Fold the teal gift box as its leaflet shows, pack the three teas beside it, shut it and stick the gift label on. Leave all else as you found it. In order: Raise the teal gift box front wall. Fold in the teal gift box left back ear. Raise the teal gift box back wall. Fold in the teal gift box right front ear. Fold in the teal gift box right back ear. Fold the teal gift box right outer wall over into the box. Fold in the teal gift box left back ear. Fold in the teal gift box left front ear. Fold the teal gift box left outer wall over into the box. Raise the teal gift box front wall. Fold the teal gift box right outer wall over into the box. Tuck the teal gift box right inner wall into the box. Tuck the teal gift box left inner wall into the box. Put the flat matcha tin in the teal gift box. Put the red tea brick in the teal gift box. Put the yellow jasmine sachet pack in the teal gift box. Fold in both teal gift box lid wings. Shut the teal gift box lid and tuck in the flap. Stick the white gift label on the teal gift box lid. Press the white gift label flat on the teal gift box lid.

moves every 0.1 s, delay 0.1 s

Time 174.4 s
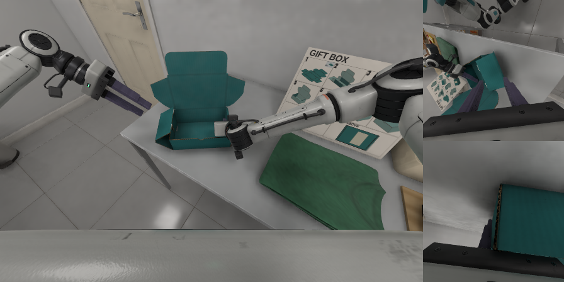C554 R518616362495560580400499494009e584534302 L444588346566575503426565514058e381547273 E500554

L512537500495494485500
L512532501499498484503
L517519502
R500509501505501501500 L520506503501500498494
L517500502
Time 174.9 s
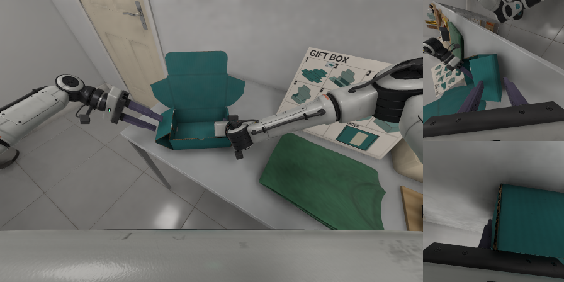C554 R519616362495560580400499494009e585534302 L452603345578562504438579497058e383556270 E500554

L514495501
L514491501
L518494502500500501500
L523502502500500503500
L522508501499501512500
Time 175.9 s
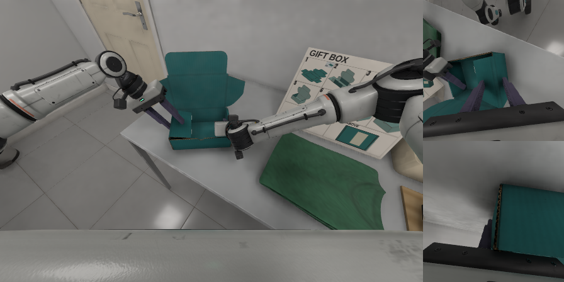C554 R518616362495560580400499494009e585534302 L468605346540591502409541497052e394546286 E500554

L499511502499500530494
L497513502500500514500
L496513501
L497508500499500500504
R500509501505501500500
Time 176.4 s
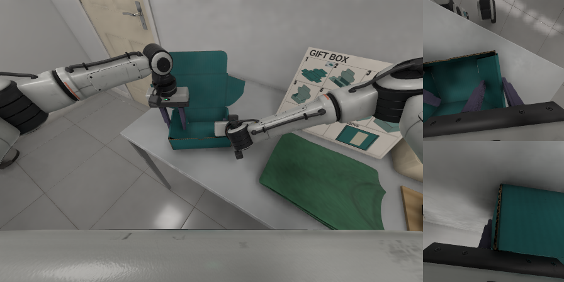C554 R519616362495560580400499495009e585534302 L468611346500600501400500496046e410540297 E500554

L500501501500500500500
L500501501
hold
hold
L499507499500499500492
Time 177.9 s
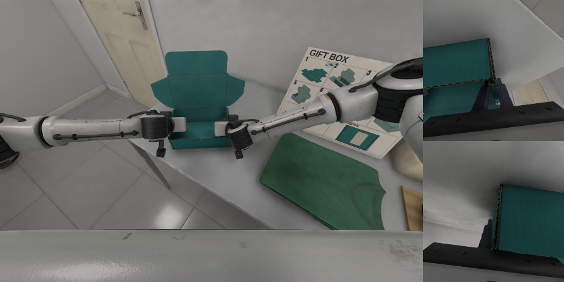C554 R519616362495560580400499495009e584534302 L463615358495565575400499494014e396549287 E500554

L495501506507501509500
L495501504501499508500
hold
L498501503500499501500
hold
R499509500 L498504502
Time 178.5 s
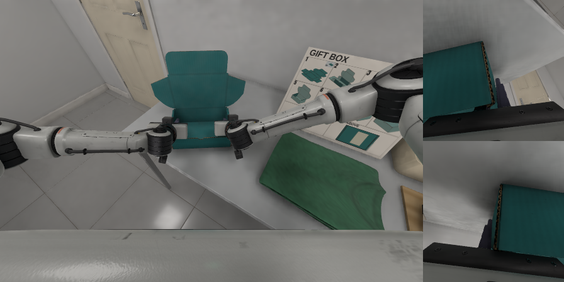C554 R519616362496560580400499495009e584534302 L462614360491555583401491495014e398554287 E500554

L497507502
L497510502
L497512502e503502501
L497514501e503503501
L497515501e502505500
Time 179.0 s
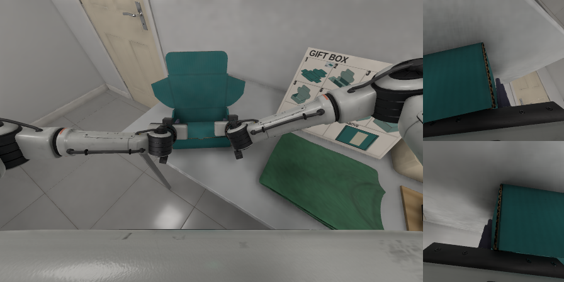C554 R519617363496560580400499495009e584534302 L462615360491555583401492494014e398554287 E500554

L496515501e502505500
L496514502
hold
hold
hold
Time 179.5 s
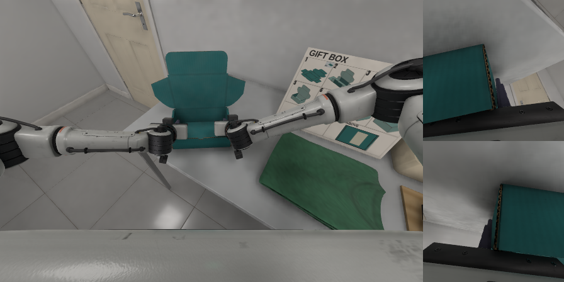C554 R518616363496560580400499495009e584534302 L462616360491557581400492494014e398553287 E500554

L499512504503500497510
L501512505503501493500
L500512505504501495500
hold
L496511505504500500500
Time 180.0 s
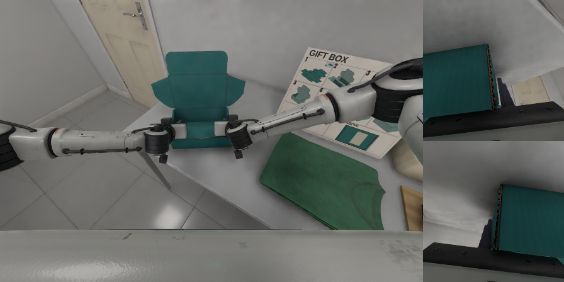C554 R519616363496560580400499495009e584534302 L463616360496558581400500495024e396554286 E500554

hold
hold
hold
R499506500502500500500 L497502504504500501505
R500503498500500500500 L497495503
R500502494499501500500e500499500 L499493501504501500500
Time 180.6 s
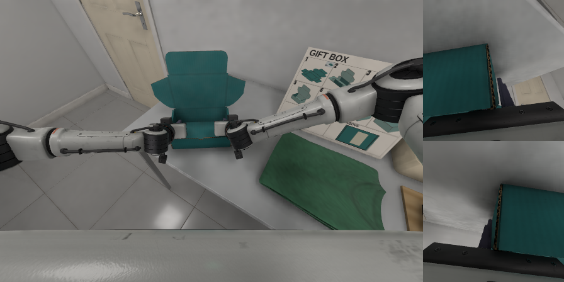C554 R519616362496560580400499495009e584534301 L463616360496558581400500495024e396553285 E500554

R501502490500502500500e497499501 L501496498503502500500
R502502488500503500500 L502500496502503500505
R502502489499503500500 L501501497502503500497
R501502493 L501501499501502500500
R500502498500500500517 L501501499
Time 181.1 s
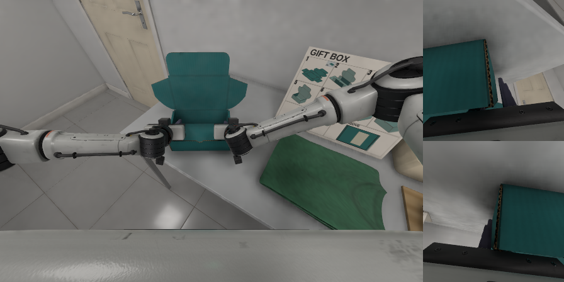C554 R519616357499560580400499499009e584533301 L464614358499555583400500499029e394553283 E500554

R500502500
R500502500500500500500
hold
hold
hold
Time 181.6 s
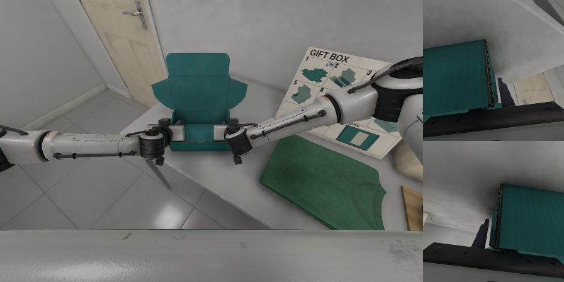C554 R519616357499561579400499499026e584534301 L464614358500555583400500500026e394553283 E500554

R501501500
R500498500504500500500
R499494499506500500500
R499496498505500500500
R500498500
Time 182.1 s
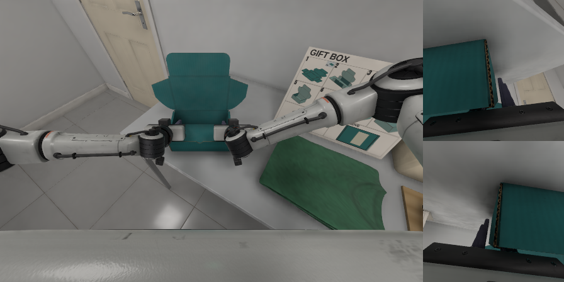C554 R519615356499557582400499499026e584534301 L464614358500556583400500500026e394553283 E500554

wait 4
L500500499
hold
hold
L500500500
hold
R500499500 L500499500
R500493500499500500500 L499493500499500500500
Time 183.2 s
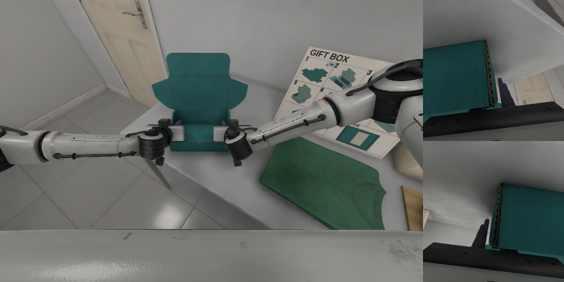C554 R519614356499556583400499500026e583535301 L464614358500555583400500500026e394553283 E500554

R500486499496501500500e502485500 L498485498496501500500e498496499
R500477492486501500500e510474497 L498477492486500500500e494481501
R500470484476500499500e520475492 L498470485476500501500e497475504
R500465479470500500500e521484491 L499465479469500501500e503480507
R500465475466500500507e513491494 L500467475465500500508e510482512
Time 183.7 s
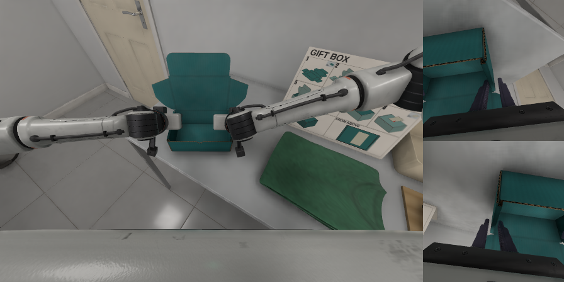C554 R520604353500572570400500501026e588526300 L463604354499571571400499500026e392546283 E500554

R517472476474501501500 L498470480475509500500
R543486478488503502515 L492476490491521498517
R559494480497510502500 L486481497500527497500
R563495481498518502507 L485482499503528497508
R562496479498522502500e539499468 L484482499503528497500
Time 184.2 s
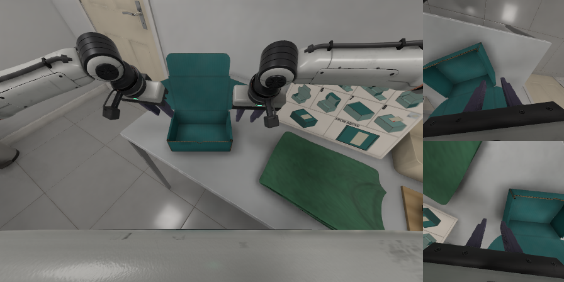C554 R535592340501591541400498508041e606523291 L459589346513590542403502526043e386539279 E500554

R560497476498523502507e535498466 L484482499503528497506
R557498470498523502500e533500463 L485482500504528496500
R555499466498523502508 L485484501504528496500
R554500463498523502500 L484484503503528497500
R553500461498523502507 L485483504503528497500
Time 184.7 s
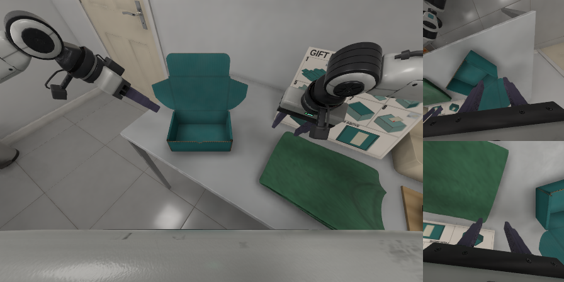C554 R567590326512593535412493548063e627523270 L450579345541585533431505572057e376537267 E500554

R553500460498523501500 L489482508504528497500
R553499461498523501500 L493483512504528497500
R554499464498523502500 L496484516504528497500
R556500466498523502500 L498486518504528498500
R553501469498521502500 L500488523503521498500
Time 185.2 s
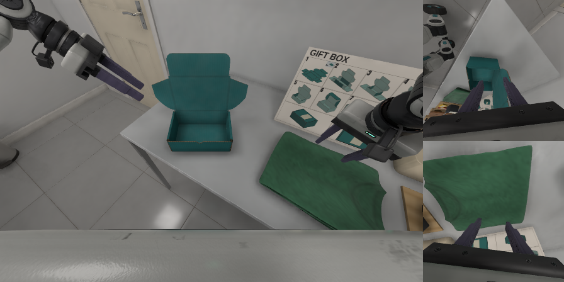C554 R596589306521594526440491580070e639530239 L444570350559580512478502597057e383537276 E500554

R548502474498519502500 L502489530502511499500
R546502475498519501500e497512462 L502491531501506501500
R550501473499520501500e494513463 L501496519
R555501472499521502500e492513464
R557502470499522502500
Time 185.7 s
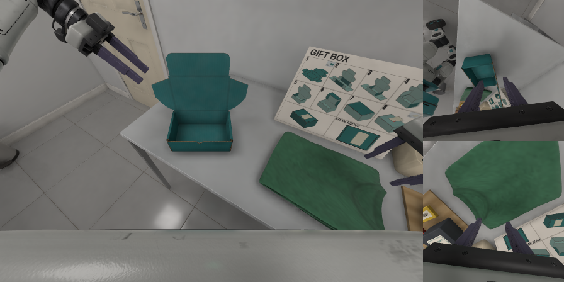C555 R623590291524596514475492597070e639536213 L445564363562578499502500600057e402530292 E500554

R557503471498522502500
R558502471498522502500
R558500471498522501500e495504486
R558500470498522501500e497503492
R558501470498522502500e499501497
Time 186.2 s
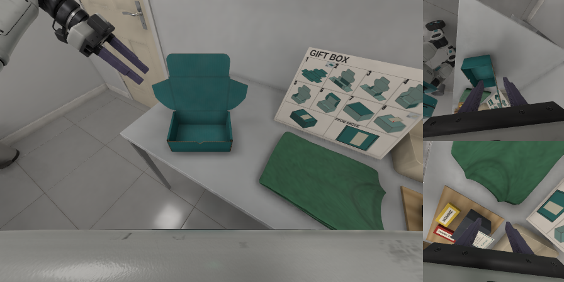C554 R655591275522598502517494598070e635540200 L445565363561579500501500600057e401531292 E500554

R557501471499522502500
R557500472499522501500
R557500472498522501500
R557500472498521501500 L500500501
R556501472499514500500
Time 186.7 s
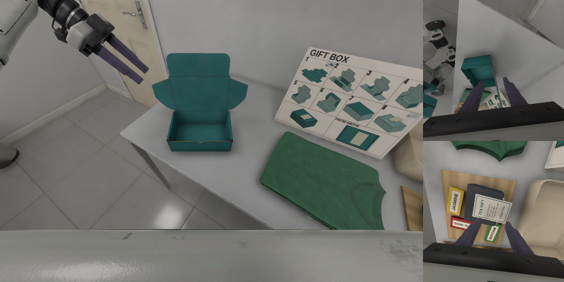C554 R687592259514599491557499582070e636538203 L445565363561579500500500600057e401530292 E500554

R551501474499507499500
R531505485499503498500
R511508496
R503505501
hold
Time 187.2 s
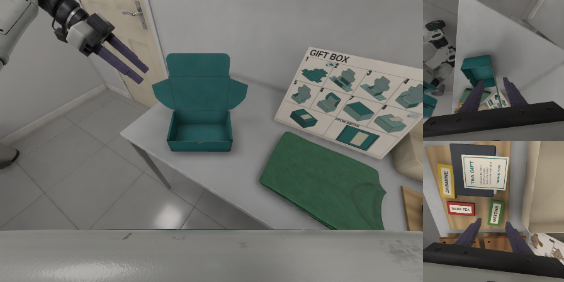C554 R707594248512599488568501573070e639535212 L445565364561579500500500600057e401530292 E500554

hold
hold
R503512501500500500505
R506525502e500504506
R505533503e500506506
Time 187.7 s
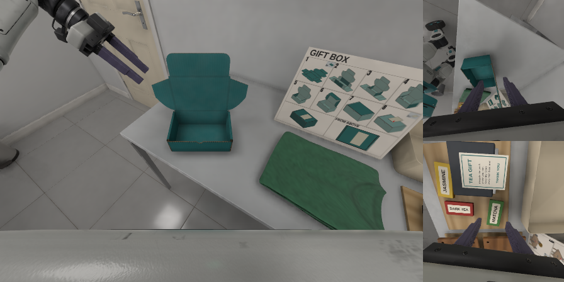C554 R708596248513598487568501573070e639535212 L445565364561579500500500600057e402530292 E500554

R502536503501500500497
R501534500
R501529498
R501521499500500499507
R500513501
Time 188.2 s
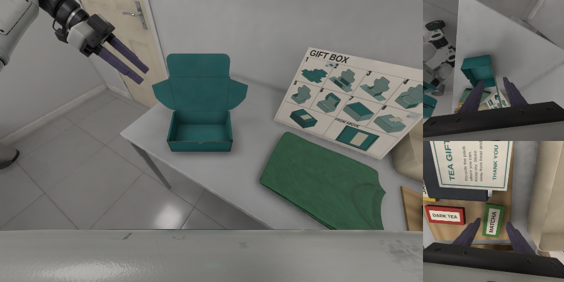C554 R710615249512598488568500573075e639537215 L445565364561579500500500600057e401531292 E500554

R499505501500500500500
hold
hold
R500500500500500500460
R500500500500500500460
R500500500500500500460
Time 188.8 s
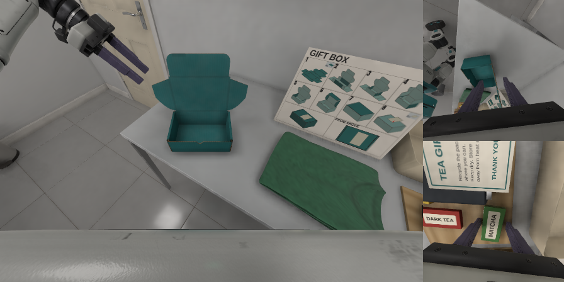C554 R710618249513598487569500573072e639538216 L445565364561579500500500600057e401530292 E500554

R500500500500500500460
R500500500500500500460
R500500500500500500490
R500500500500500500490
R500500500500500500490
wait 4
R500486500
R500469500
R499452500
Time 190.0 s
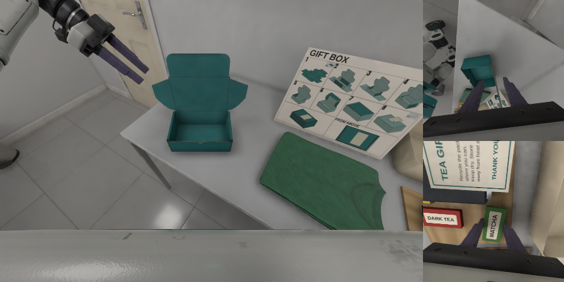C554 R710616249513598488568500573054e639537215 L445565364561579500500500600057e401530292 E500554

R496443502
R481450510
R464465518e497505487
R451482523499497500500
R444495528500492501500
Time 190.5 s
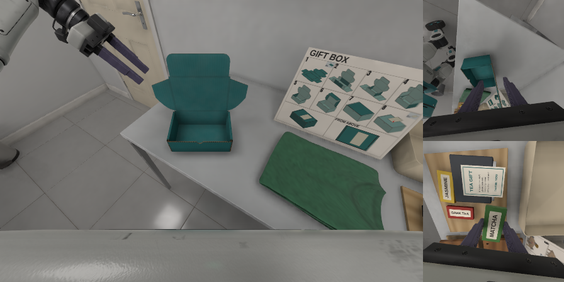C554 R701591253514598488568499573054e638536210 L445565364561579500500500600057e401530292 E500554

R441500531500485502500
R440502532500479502500
R440502532500476502500
R440502531500476502500e501504505
R440503530500476502500
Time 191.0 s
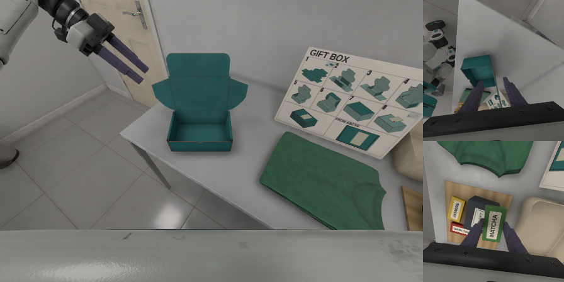C554 R670589269518598492543499590054e637538203 L445565364561579500500500600057e402530292 E500554

R441503531500475502500
R442503531500475502500
R442501532500476501500
R441500532500476501500
R441499531500475501500
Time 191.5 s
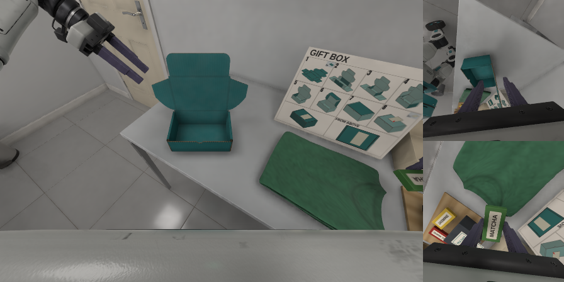C554 R638590286519598500499500600054e639536212 L445565364561579500500500600057e401530292 E500554

R440499530500475502500
R439499530500476502500
R439500532500476501500
R442500533500476501500e491486555
R443501534500476501500e487486556
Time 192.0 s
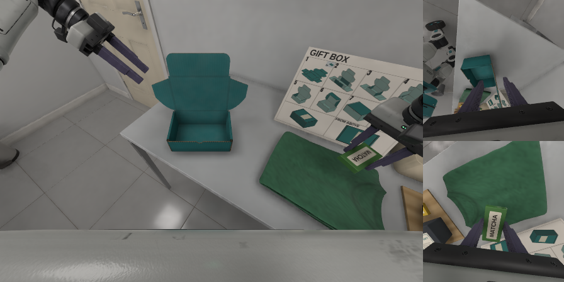C554 R605590302516598508454500589054e640530237 L445565364561579500500500600057e401530292 E500554

R445500536501476501500e482485554
R445501537500476501500e477488554
R446500538500476501500e474492551
R447501538501476501500e469494548
R447502538501476501500e466495544
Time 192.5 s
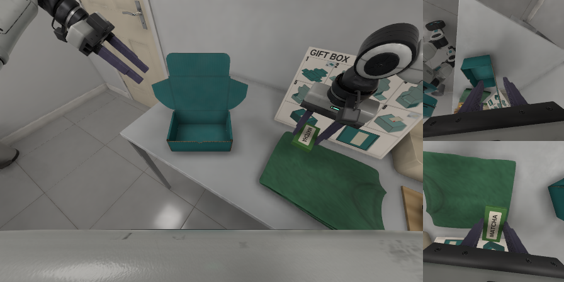C554 R575590321510599513419501559054e628523267 L445565364561579500500500600057e401530292 E500554

R445501534501475500500e464495540
R443500528501475501500
R441501518501476501500
R439502510501478501500
R437500507501484501500e456497526
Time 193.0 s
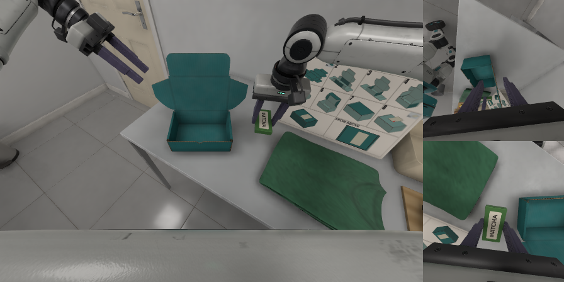C554 R544591336503599516401500516054e608522289 L445565364561579500500500600057e401530292 E500554

R436500505501492500500
R435500504501497500500 L500500500500500499500
R433501504
R434501505e440501512
R437503506e439502507
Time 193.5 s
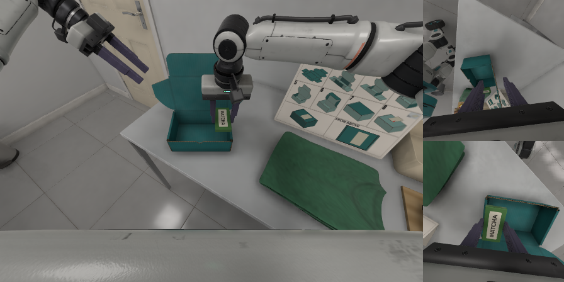C554 R508591339500599516400500500054e578522302 L445565364562579500500500600057e401530292 E500554

R443511507e443507502
R452518507
R472513505
hold
R501500501
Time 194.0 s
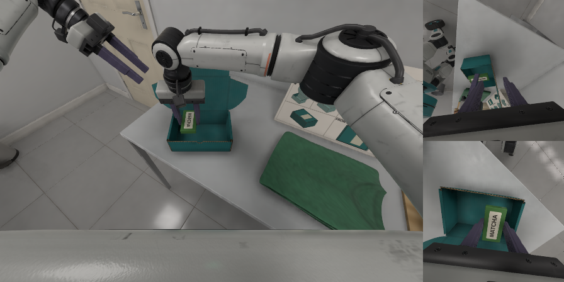C555 R480597341500599517400500500054e550526303 L445565364562579500500500600057e402530292 E500554

R502500501
hold
hold
hold
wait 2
R500518502
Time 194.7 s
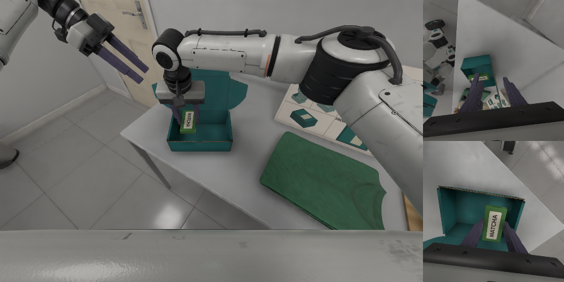C554 R480597342500599517400500500054e550526303 L445564364562579500500500600057e401530292 E500554

R500537502
R500544502
R501540502
R501530501e498513499
R501519501
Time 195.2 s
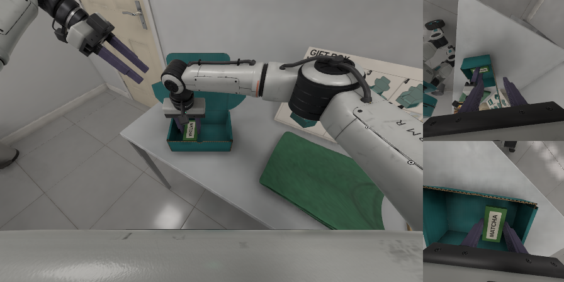C554 R480614343500599517400500500054e549536303 L445565364562579500500500600057e402530292 E500554

R500509500
R500503499500500500514
R500502499500500500512
hold
hold
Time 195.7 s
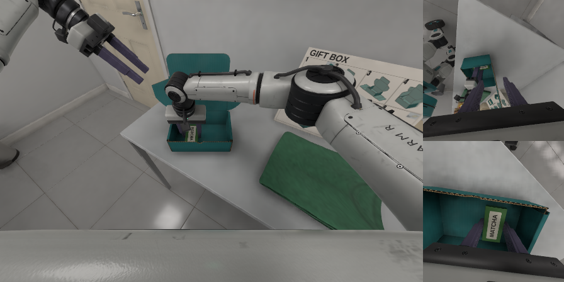C554 R480619343500598517400500500054e548538303 L445565364562579500500500600057e401531292 E500554

hold
hold
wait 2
R499474496
R501447492
R508436492e516465502
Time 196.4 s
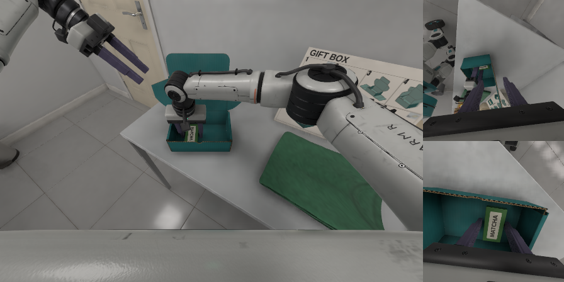C555 R480615342500598517400500500066e549535303 L445565364562579500500500600057e401531292 E500554

R519442492e522466501
R538462494499500500500e541476500
R556482496499500500504e557488498 L500500500
R566493497499501500500e563495494
R567498496e561498489
